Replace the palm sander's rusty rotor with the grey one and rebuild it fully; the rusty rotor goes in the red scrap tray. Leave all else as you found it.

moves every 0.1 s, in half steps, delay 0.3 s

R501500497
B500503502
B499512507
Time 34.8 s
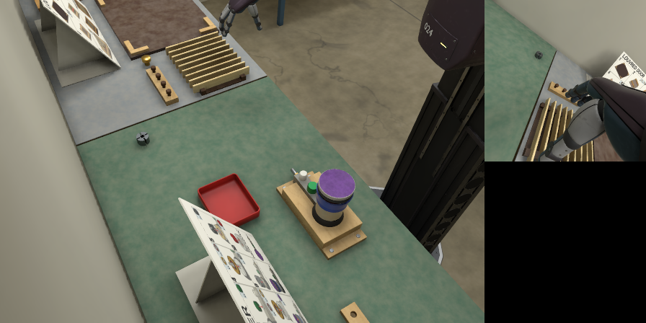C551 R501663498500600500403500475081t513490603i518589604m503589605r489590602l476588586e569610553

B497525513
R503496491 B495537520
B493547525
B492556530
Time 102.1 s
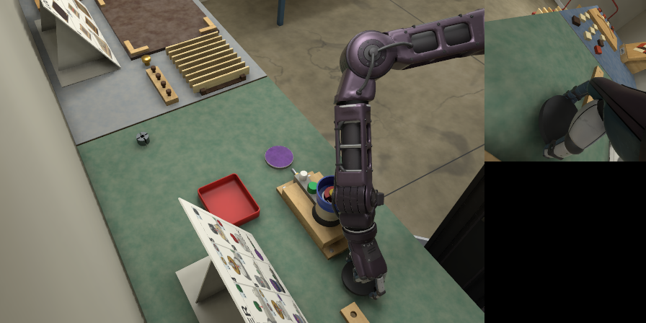C551 R564708341489599500549505413072t511498604i520583606m505583605r492536547l482535543e560620409

Rt501496500r500498505l500499503
Ri500503499r500499503l500498504
R502476499500506500500t501499500i500502499m500502500r500500502l500499503
R502434499499516498500r500500502e492448515
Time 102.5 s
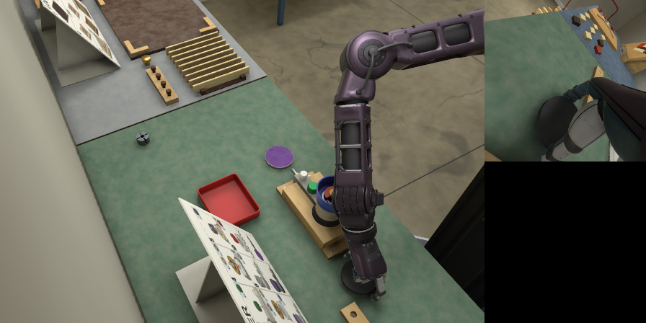C551 R564709341489599500549505413081t512491603i520586605m505588605r492534549l482534545e560620409

R502398499499526498500l501500501e491426532
R504384499499530496500i500503499r500500502l501500501
R501384504499530496500r500500502l500500501e499442549
R497388511499532496500l500500501e502454560
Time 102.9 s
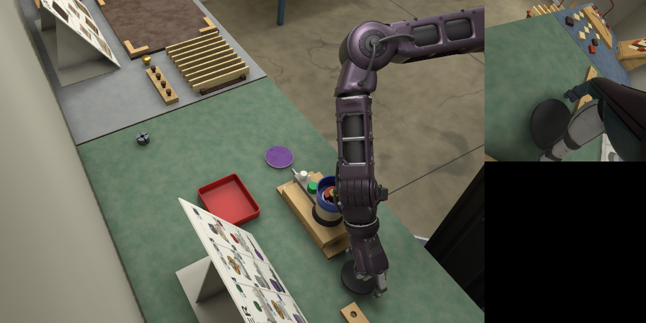C551 R564701341490600501543505410081t513489603i520586605m505589605r492534553l482533548e559616410

R491404526499536496500r500500502
R486430540499538496500r500500501
R484460554498538494500
R477480566498540494500e515510587
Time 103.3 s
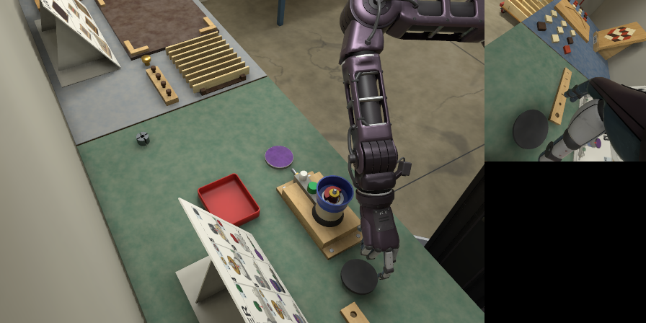C551 R563679342492600501524503403081t513489603i520588605m505589605r492534555l482533550e558603420

R473492574499540496500
R471498579499540496500
R471500581499538496500
R471500581499540496500
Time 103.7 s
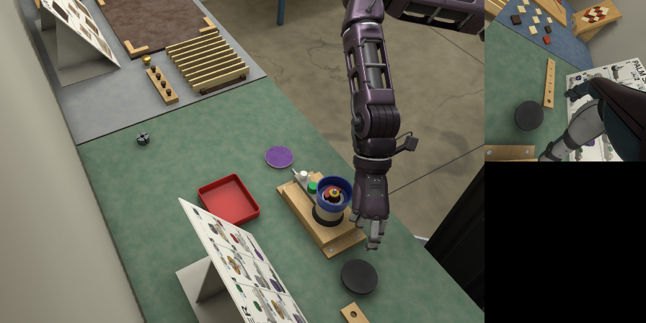C551 R558672355496600502495501400081t513489603i520588605m505589605r492533555l482533550e562600438

R472508576499536496500
R476522564499532496500
R485526545499522498500
R493516519
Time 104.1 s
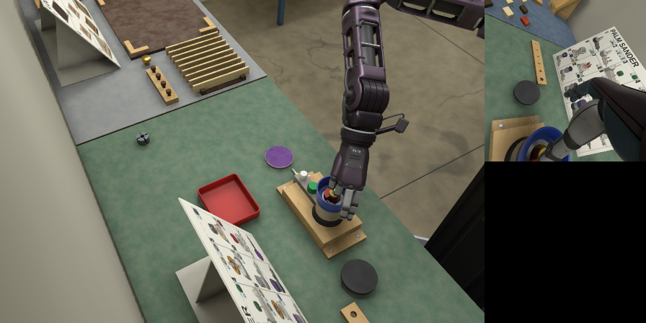C551 R553672369499600501473500404081t513489603i520588605m505589605r492533555l482533550e566603450

hold
R501500497
hold
R502504499
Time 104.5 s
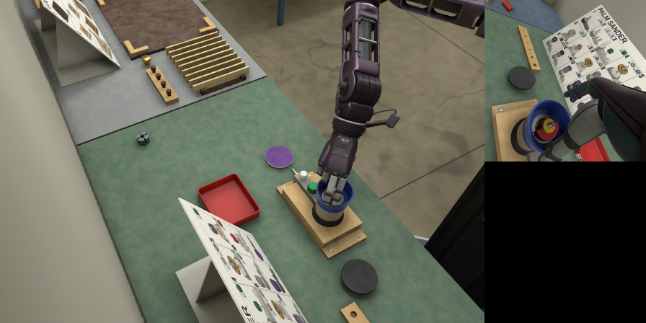C551 R550675376500600500461500408081t513489603i520588605m505589605r492533555l482533550e570606458

R502518499
R501534497
R501538497
R504532499
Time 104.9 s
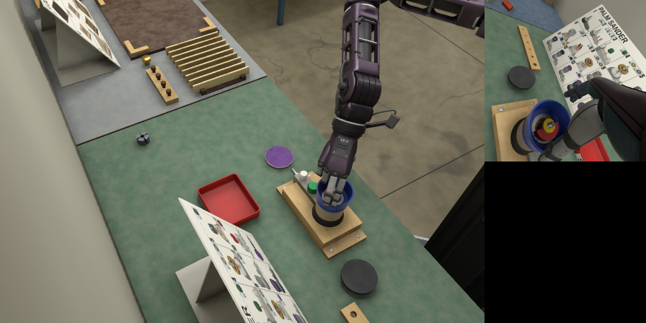C551 R550676376500600500461500408081t513489603i520588605m505589605r492533555l482533550e570606458

R504516499
R502506499
hold
Ri500495501m500495500
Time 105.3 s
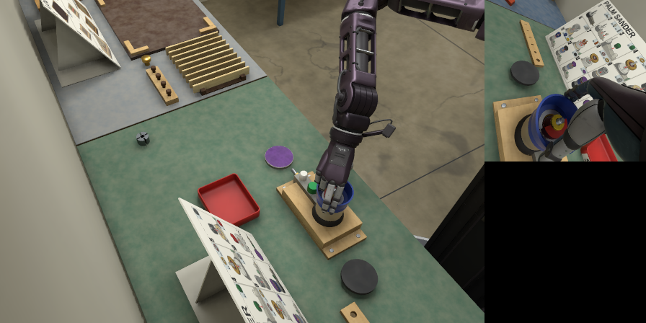C551 R550683376500600501461500408081t513489603i520588605m505589605r492533555l482533550e569609457

Ri500495501
Ri500499500m500495500
Ri500503499m500495500
Rm500495500
Rm500495500
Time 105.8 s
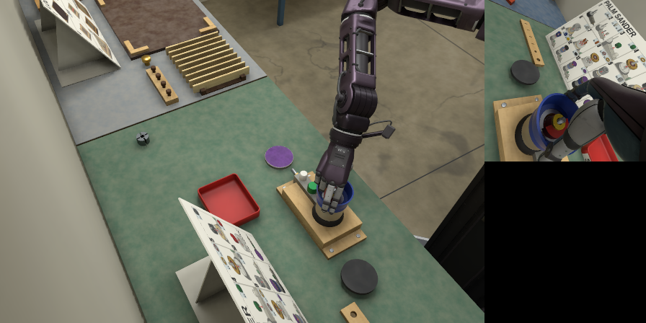C551 R550683376500600500461500408081t513488603i520585606m505586605r492533555l482533550e569609456

Rm500495500
Rm500495500
Rt500506502i500498501m500497500
Rt500519504i500492502m500493500r500500498l500500498
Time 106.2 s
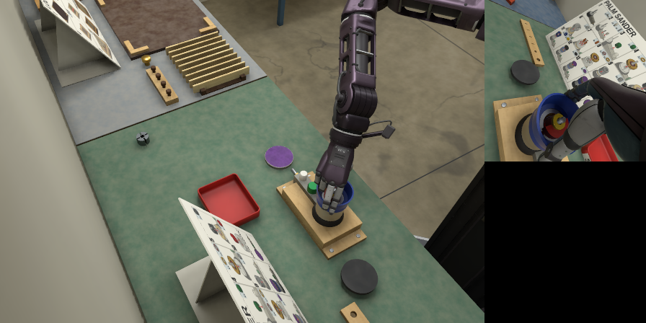C551 R550683376500600500461500408081t513489603i520586605m505579605r492533555l482533550e569609456

Rt500530504i499487503m500487499
Rt500532503i499486502m500484498r500500497l501500498
R501498497t501533502i499485502m500481497l501501498
R501496497t501532502r500500498
R501494497r500500498l500500498
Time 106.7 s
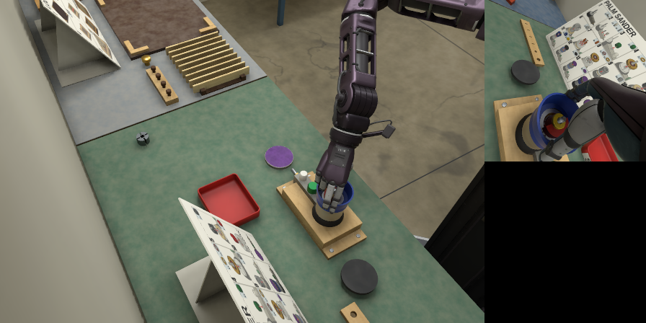C551 R550683377500600500461500408075t513493604i520583606m505578605r492533553l482533548e569609457

R501492497r500500498l500500498
R501490497
Rm500481497r500500498l500500498
R503484497
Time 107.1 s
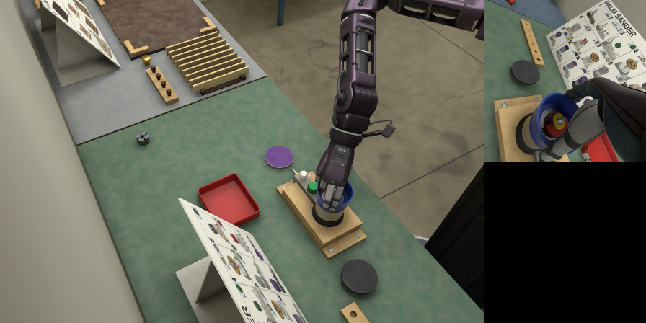C551 R550683377500600501461501408073t513494604i520581606m505578605r492533551l482533546e569609457

R504480499
R502468499t500531502r500501499l500501499
R502450499
R502450499e507472510
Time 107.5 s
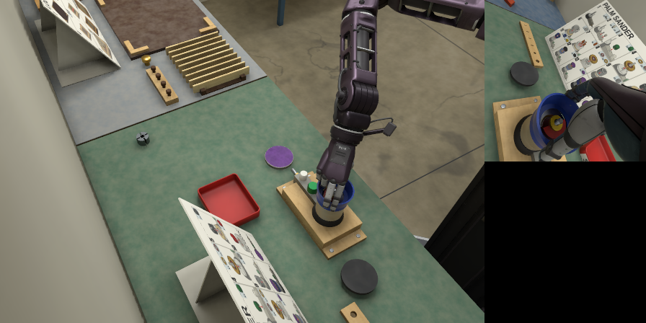C551 R550681376500600500461500408073t513494605i520581606m505578605r492533549l482533544e570609457

R504468499
Rr500501499l500501499
hold
R501500497
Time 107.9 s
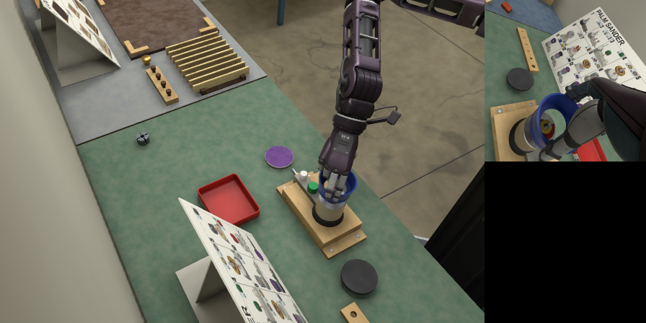C551 R550672376500600500461500408073t513494605i520581606m505578605r492534548l482534543e571605459

hold
Rt499531502r499501499
hold
R501500497
hold
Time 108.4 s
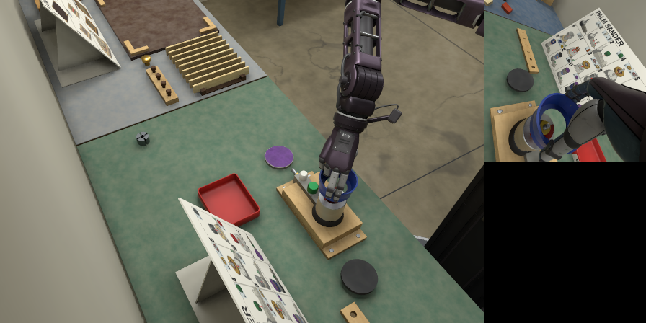C551 R550672376500600500461500408073t513494605i520581606m505578605r492535547l482535542e571604459

hold
hold
R536500474499516498500
R568500449499530498500
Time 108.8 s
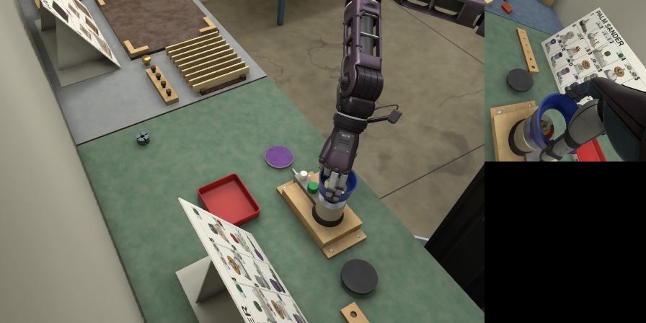C551 R550672376500600500461500408073t512494604i520581606m505578605r491536547l482535542e571604458

R589498430500540500500
R588496428498542501500
R589498430497542499500e459524391
R589498431497542499500t501531502i498488501e460514368
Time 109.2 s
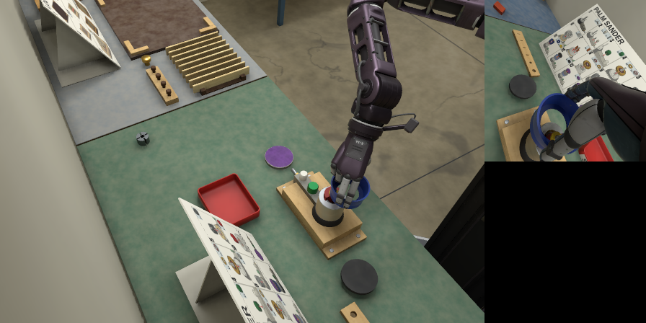C551 R560672369501600501447501415073t512494604i520581606m505578605r491536547l482535542e567606452

R586504435497542499500e468500347
R583512438497542499500e483456316
R573526445499540498500e510424295
R559540456500540500500e533420301
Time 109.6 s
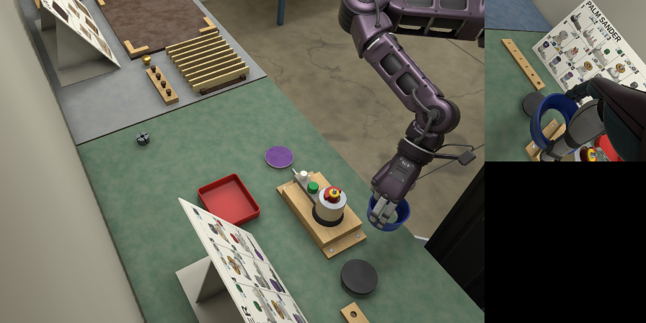C551 R576672356501600499426500433073t512494604i520580606m505578605r491536547l482535542e559610428

R544560467500536500500e548460329
R533578477500532500500e546508368
R519590488500528500500e534546409
R511592494499524498500e527564439
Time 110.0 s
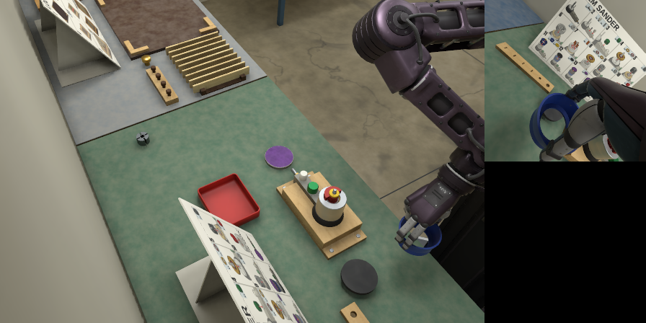C551 R587678347502600498413501451073t512494604i519580606m505578605r491536546l482535542e561599399

R506594498499522498500
R504586499500518500500e517572474
R502564499500512500500e515556482
R502540499
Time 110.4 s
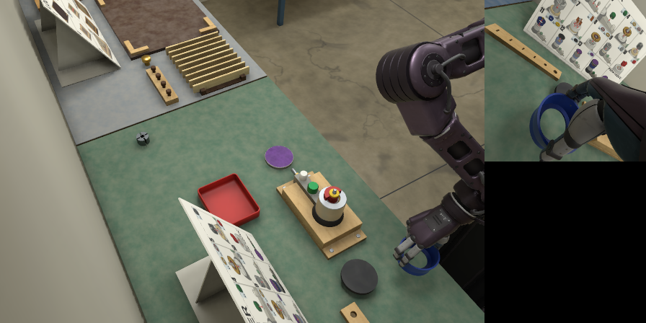C551 R590698345502600498405501469073t512494604i519580606m505578605r491536546l482535542e569609378

R502518499
R503506501
hold
hold
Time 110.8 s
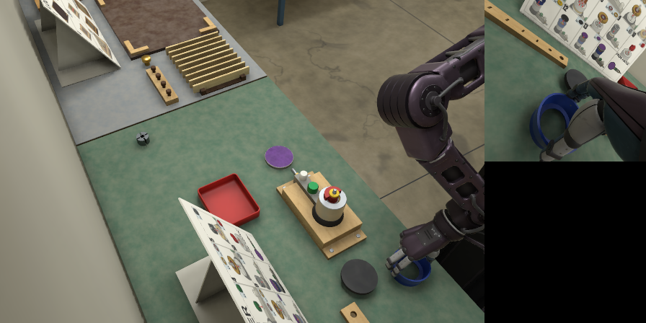C551 R590707345502600498403501475073t513494604i519580606m505578605r491536546l482535542e571616375

R503500501500502500500t500515503i499495501m500490500
Rt499500500i500499500m500499500
Rt500498499i500502500m500502500
R502502499t500498500i500503500m500503500
hold
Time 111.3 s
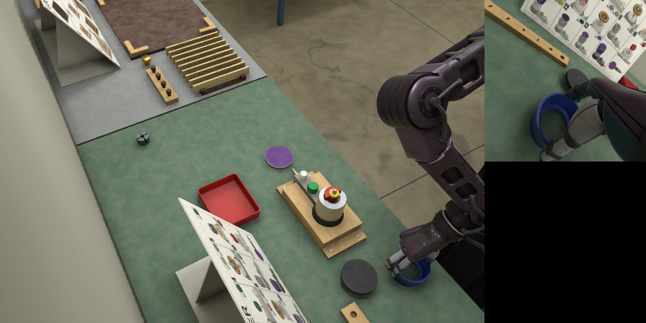C551 R591707345502600498403501475075t513492604i520581606m504579605r491536546l482535542e571617376

hold
hold
Ri500498501
R502474499i500501500m500508500r500499503l500499503e499478498
